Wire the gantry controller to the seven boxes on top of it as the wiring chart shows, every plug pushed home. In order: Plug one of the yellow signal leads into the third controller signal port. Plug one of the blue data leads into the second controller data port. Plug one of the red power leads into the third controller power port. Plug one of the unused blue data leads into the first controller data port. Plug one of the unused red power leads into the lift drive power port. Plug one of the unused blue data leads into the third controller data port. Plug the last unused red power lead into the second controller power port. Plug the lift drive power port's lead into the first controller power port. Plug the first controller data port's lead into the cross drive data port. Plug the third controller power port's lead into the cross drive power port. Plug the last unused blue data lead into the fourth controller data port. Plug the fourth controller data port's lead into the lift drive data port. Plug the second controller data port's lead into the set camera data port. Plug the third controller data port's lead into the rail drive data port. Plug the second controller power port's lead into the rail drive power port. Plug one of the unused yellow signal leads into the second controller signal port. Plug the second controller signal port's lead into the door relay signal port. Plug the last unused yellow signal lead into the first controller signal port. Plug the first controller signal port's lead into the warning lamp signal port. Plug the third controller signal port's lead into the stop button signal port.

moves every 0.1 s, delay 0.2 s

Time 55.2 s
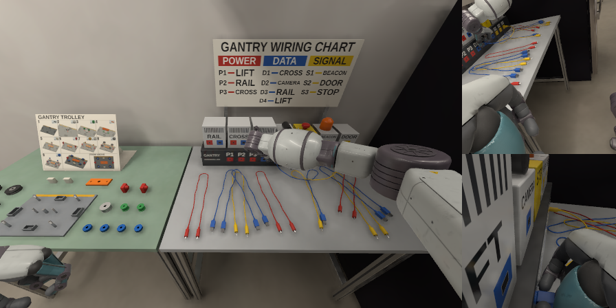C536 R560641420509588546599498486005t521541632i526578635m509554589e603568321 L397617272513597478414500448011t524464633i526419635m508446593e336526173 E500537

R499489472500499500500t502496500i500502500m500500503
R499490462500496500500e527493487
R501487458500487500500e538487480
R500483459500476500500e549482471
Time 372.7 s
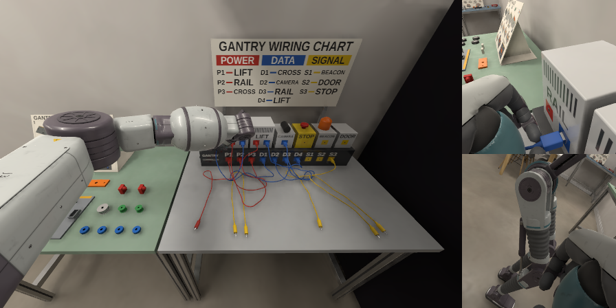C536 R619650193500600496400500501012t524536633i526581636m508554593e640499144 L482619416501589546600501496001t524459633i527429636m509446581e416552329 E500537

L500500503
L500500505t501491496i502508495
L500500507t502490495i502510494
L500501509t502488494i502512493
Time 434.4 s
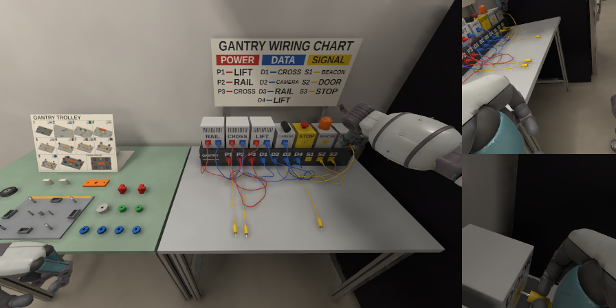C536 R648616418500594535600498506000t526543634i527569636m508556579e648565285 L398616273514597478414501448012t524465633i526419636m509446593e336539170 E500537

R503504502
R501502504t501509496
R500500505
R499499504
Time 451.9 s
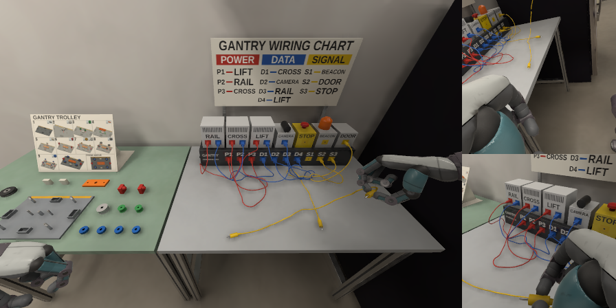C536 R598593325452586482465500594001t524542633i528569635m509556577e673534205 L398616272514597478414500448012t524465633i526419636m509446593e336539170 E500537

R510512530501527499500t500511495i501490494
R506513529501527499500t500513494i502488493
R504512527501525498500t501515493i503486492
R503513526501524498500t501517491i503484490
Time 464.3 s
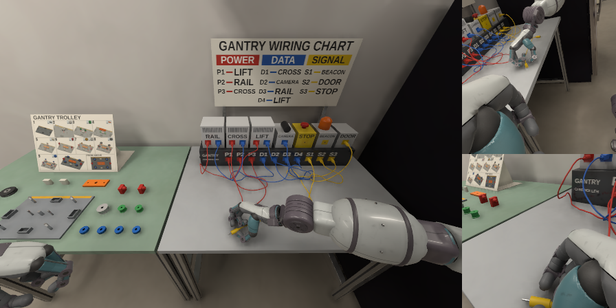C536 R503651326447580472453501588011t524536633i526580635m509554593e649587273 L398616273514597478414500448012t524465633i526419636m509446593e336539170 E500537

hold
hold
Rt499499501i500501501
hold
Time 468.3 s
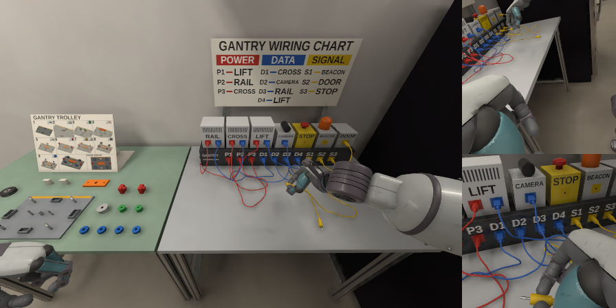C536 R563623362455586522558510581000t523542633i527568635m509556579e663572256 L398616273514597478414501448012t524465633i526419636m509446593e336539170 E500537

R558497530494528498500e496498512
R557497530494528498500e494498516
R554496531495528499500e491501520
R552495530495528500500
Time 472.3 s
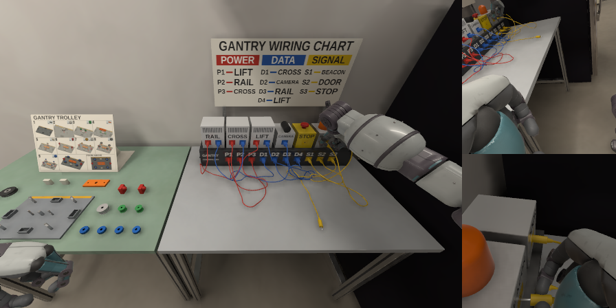C536 R621618420488589544597520486000t521542633i529568634m509556578e639576292 L398616273514597478414500448012t524465633i526419636m509446593e336539170 E500537

R501501502
R500500503t503509496
R500499504m500500501
R500500504
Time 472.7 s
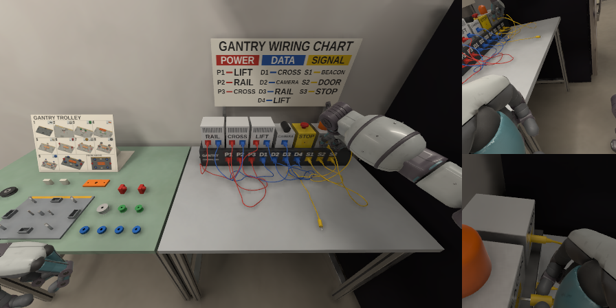C536 R621618420488589544597521486000t522541633i527568635m509556577e639577292 L398616273514597478414500448012t524465633i526419636m509446593e336539170 E500537

hold
R499500501
hold
hold
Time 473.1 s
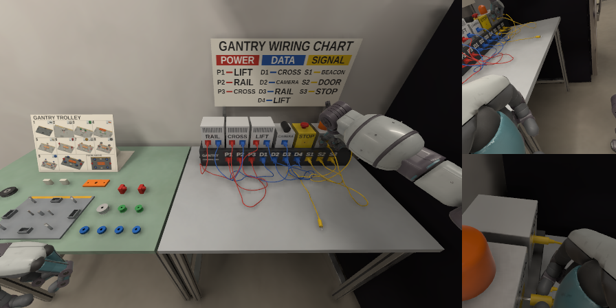C536 R622618421488589544597521486001t522541633i527568635m509556578e638577293 L398616273514597478414500448012t524465633i526419636m509446593e336539170 E500537

hold
R499500503t503510496
R498499505t503512494i502490494
R497499506t504514493i503488493
R497499507t504516492i503486492
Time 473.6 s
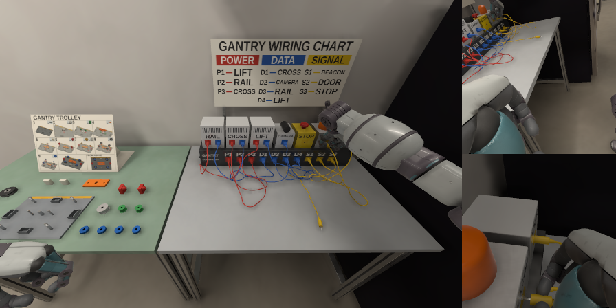C536 R621618422488589544597521486000t522542633i527569635m509556578e637577294 L398616273514597478414500448012t524465633i526419636m509446593e336539170 E500537

R498500507t504518491i503485491
R498499508i501484490
R498500509
R498500510
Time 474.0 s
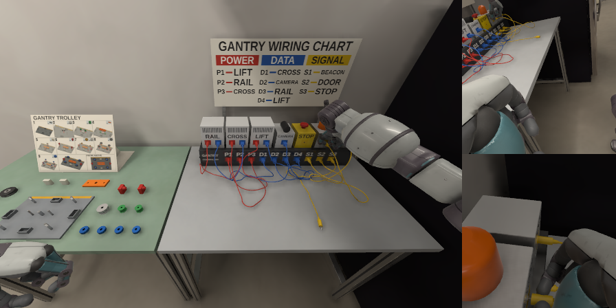C536 R621618423488589544597521485000t522543633i527569635m509556578e636577295 L398616273514597478414500448012t524465633i526419636m509446593e336539170 E500537

R499500510
R498500510
R498500510
hold
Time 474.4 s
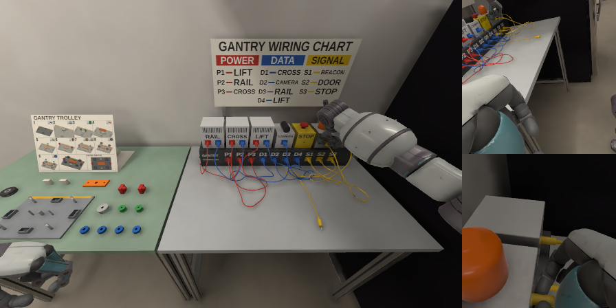C536 R621618425488589544597521485000t520543632i528569635m509556578e635577297 L398616273514597478414501448012t524465633i526419636m509446593e336539170 E500537

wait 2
R499500506t504509496i501490495
R499500505t500501500i500499500
Rt500499500i500501500
hold
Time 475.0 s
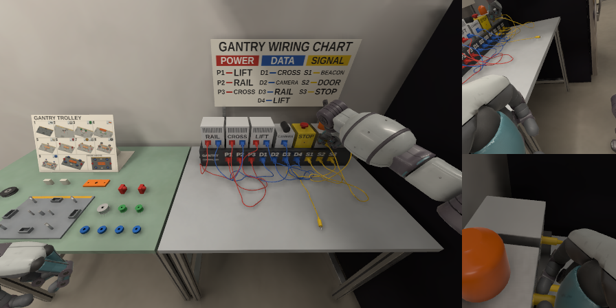C536 R621618425488589545597521485000t519543632i528569635m509556578e635577297 L398616273514597478414501448012t524465633i526419636m509446593e336539170 E500537

Rt501499500
Rt500498500i500501500
Rt500495500i500504500
Rt502493500i499509500m500499506
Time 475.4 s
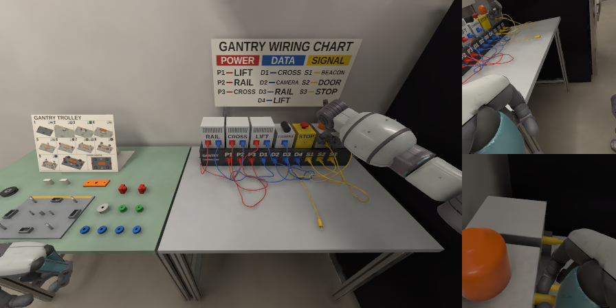C536 R621618425488589544597521485002t519542632i528571635m509556578e635577297 L398616273514597478414501448012t524465633i526419636m509446593e336539170 E500537

Rt504496501i499509501m500499507
Rt504499501i498509501m500500507
Rt504499501i499502501m500499510
Rt505503500i500494499m500499506e503489501
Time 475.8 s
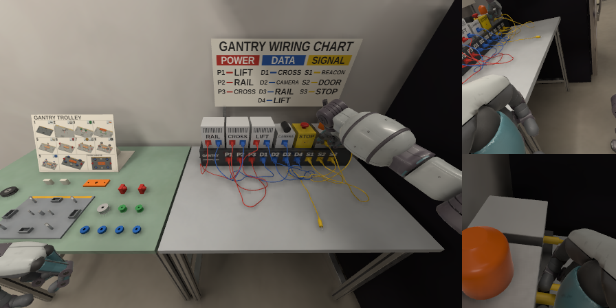C536 R621618426488589544597521486011t520537632i527580635m509555585e635577297 L398616273514597478414501448012t524465633i526419636m509446593e336539170 E500537

Rt505507498i502488497m500499500e506479502
Rt505510497i502487495e506474503
Ri501493497m500500496e505474503
Rt503503500i501496499m500500496e504474503
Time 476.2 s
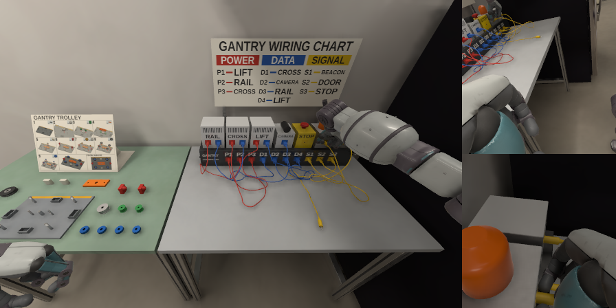C536 R621618426488589544597520486001t522542631i527573633m509554588e637570297 L398616273514597478414501448012t524465633i526419636m509446593e336539170 E500537

Rt502498501i500500501m500500496e503474503
Rt501495502i499503502m500500496e501474504
Rm500501500e500473504
R500500503t502495502m500500504e499473504
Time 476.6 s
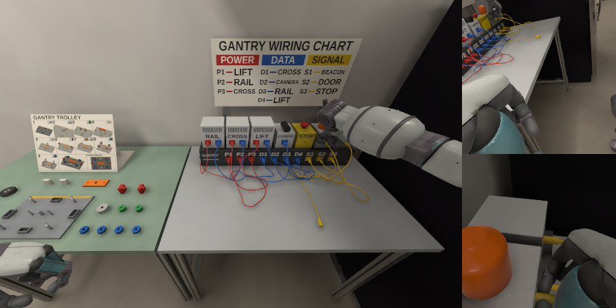C536 R621618426488589545597520486001t522542631i527573633m509554583e639559298 L398616273514597478414501448012t524465633i526419636m509446593e336539170 E500537

Rt502497502i499505501m500500506e498474505
Rm500500505e497475505
Rm500500504e496475505
Rt503497502m500500505e495474505
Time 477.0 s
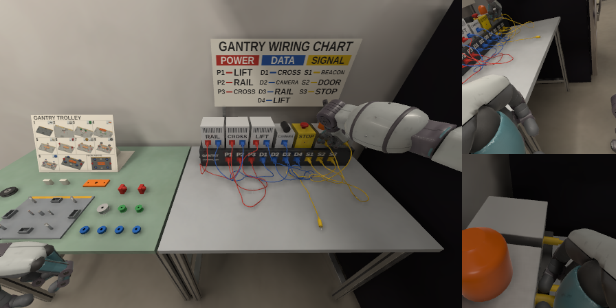C536 R621618426488589545597521486005t522541631i526578635m509554588e639549299 L398616273514597478414500448012t524465633i526419636m509446593e336539170 E500537

Rt503496503e494474505
R499501502499500500500t504495503m500500502e492474507
Rt504495503e491475507
Rt505494503e490474506
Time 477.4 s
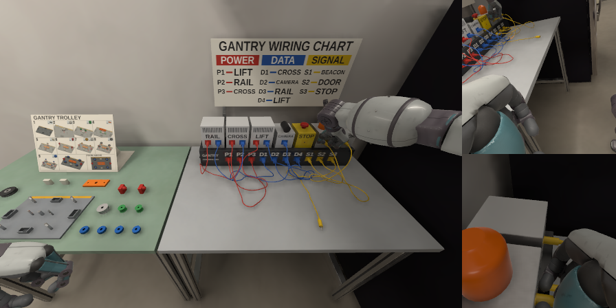C536 R621618426487589545597521486006t522540632i526579635m509554593e637538300 L398616273514597478414501448012t524465633i526419636m509446593e336539170 E500537

R499500503
Rt505494503
hold
Rt506494503
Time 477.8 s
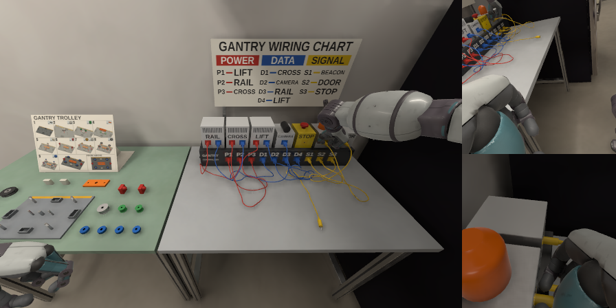C536 R621618425487589545597521486007t522539632i526579635m509554593e635532301 L398616273514597478414501448012t524465633i526419636m509446593e336539170 E500537

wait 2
R496497504t506495503
R494493502499501500500t506494503
R494488494e501490498
R496485484500501500500t507494502i500501500
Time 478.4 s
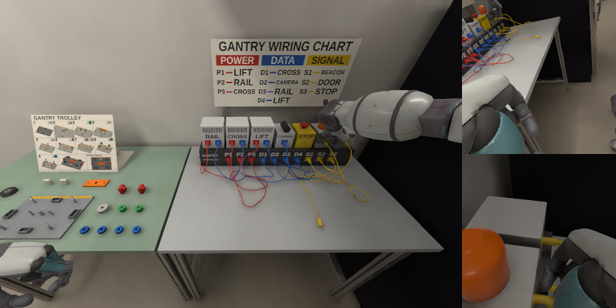C536 R620617425487589544597521486009t523537634i526579635m509554593e635531301 L398616273514597478414500448012t524465633i526419636m509446593e336539170 E500537

R499484472500500500500t504496501
R502485461500498500500t498501498i500502500
R500491455500489499500t495503498e534495458
R496499452501478499500t495504498e539499448
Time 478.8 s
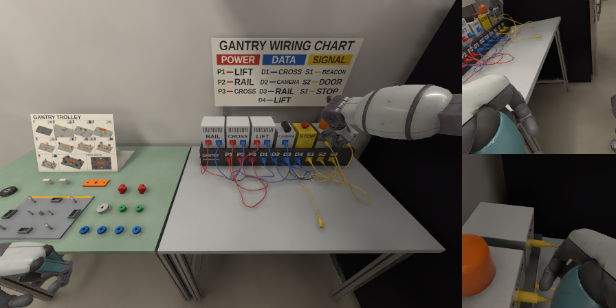C536 R620610414488589545597520487015t529532635i526580635m509554593e643527292 L398616272514596478414501448012t524465633i526419636m509446593e336539169 E500537

R492506456501471499500e537507447
R489509464502468499500e534515447
R488510471503467499500e528523452
R489511474503467499500
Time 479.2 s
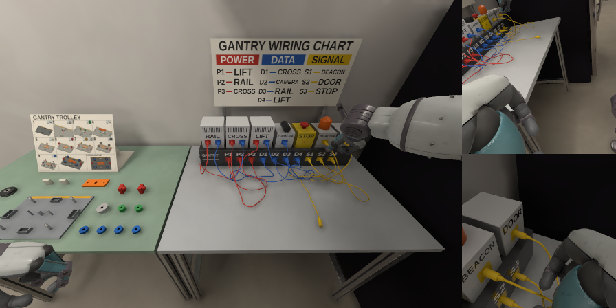C536 R616611396474588539596517524012t524535634i526581635m509554593e658529272 L398616273514597478414501448012t524465633i526419636m509446593e336539170 E500537

R490508477504467500500
R489508479504467501500
R489506481504467502500
R489506483503467502500
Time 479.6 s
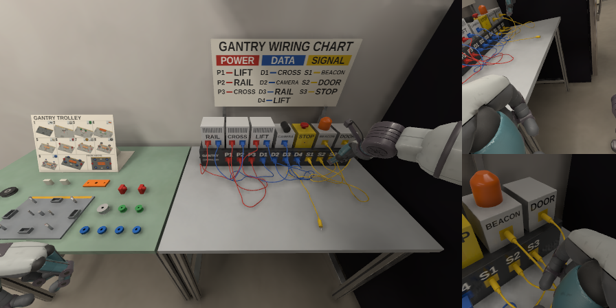C536 R610616386460587527574514565012t524536634i526581635m509554593e666537255 L398617273514597478414501448012t524465633i526419636m509446593e336539170 E500537

R491505486503469502500
R492504489503472502500e504501488
R493504490503474502500e501500496
R493503492503475503500e501503497
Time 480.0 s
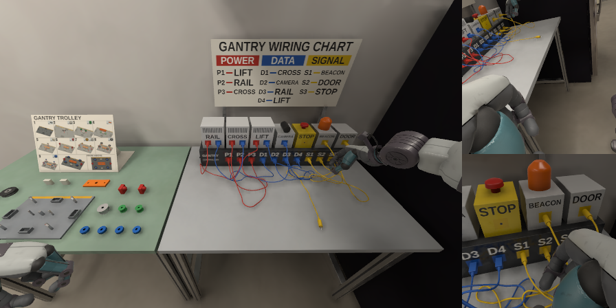C536 R606618379450586510538512592012t524536634i526581635m509554593e669540247 L398616273514597478414501448012t524465633i526419636m509446593e336539170 E500537

R492504492502475503500e500511500
R492505491502475502500e499515504
R492506490501474503500
R491506489501472503500
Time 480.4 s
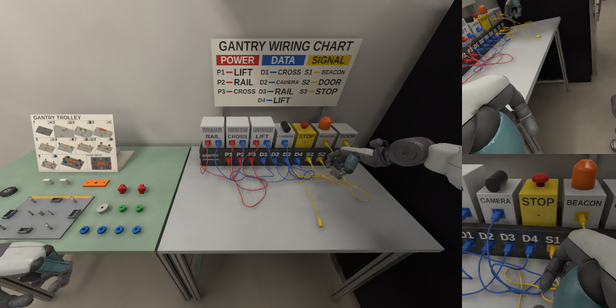C536 R602620374448585494503509600012t524536634i526581635m509554593e669543247 L398616273514597478414501448012t524465633i526419636m509446593e336539170 E500537

R489508487502470504500
R487510485502468504500
R486512484501467504500
R485513483500466504500e487508534
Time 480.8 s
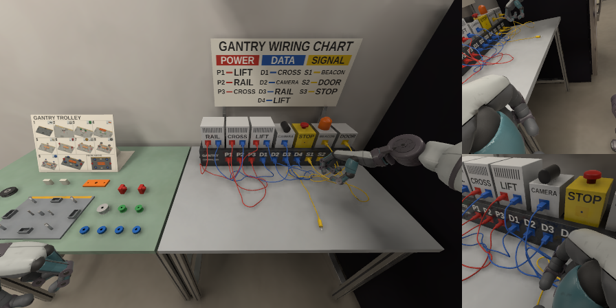C536 R598623367451584474462506592012t524536634i526581635m509554593e667547253 L398616273514597478414500448012t524465633i526419636m509446593e336539170 E500537

R485517482499466504500e485508536
R485518482499467504500e483511537
R485520481498467504500e481513536
R485520480498467503500e479512537
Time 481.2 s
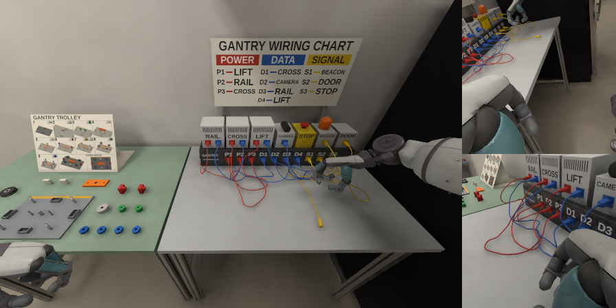C536 R593628359462582457427503568012t524536634i526581635m509554593e663549263 L398616272514597478414500448012t524465633i526419636m509446593e336539170 E500537

R487524480498469502500e479512534
R490524483499474501500e482512528
R494520488499483501500e487509519
R497512494499491500500
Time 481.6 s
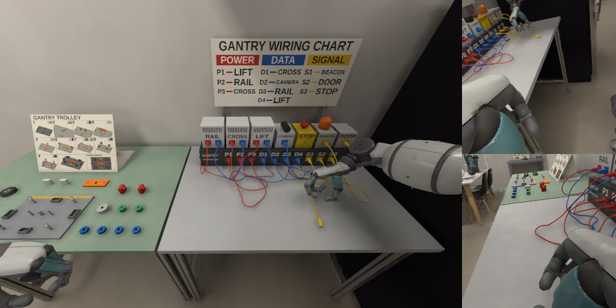C536 R588637351482580443405500530012t524536634i526581635m509554593e655555277 L398616273514597478414500448012t524465633i526419636m509446593e336539170 E500537

R499505498
hold
hold
hold
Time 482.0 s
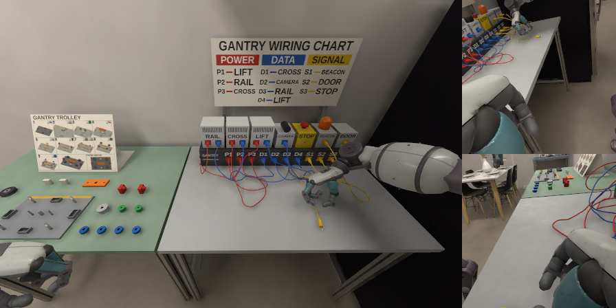C536 R587642348489580441402500519012t524536634i526581635m509554593e652557282 L398616272514597478414500448012t524465633i526419636m509446593e336539170 E500537

R500501495
R499502489
R499504479
R499506473500501500500
R499512474
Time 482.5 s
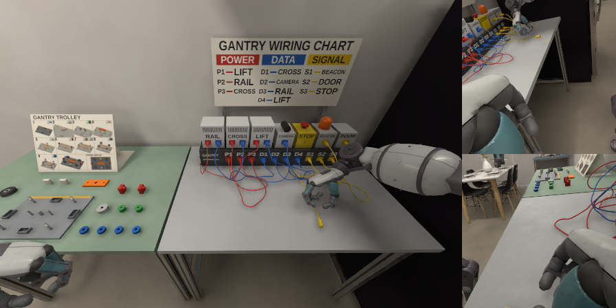C536 R587642345489580441402500519012t524536634i526581635m509554593e654557278 L398616272514597478414501448012t524465633i526419636m509446593e336539169 E500537

R499518481e505502491
R499520490
R500518497
R501513500
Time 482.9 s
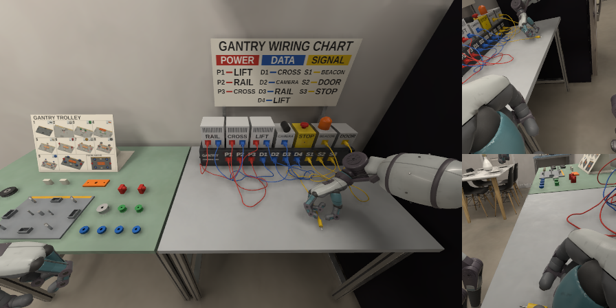C536 R587647336489580441402500519012t524536634i526581635m509554593e657558274 L398616273514597478414501448012t524465633i526419636m509446593e336539170 E500537

R501507500
R501503500
hold
hold
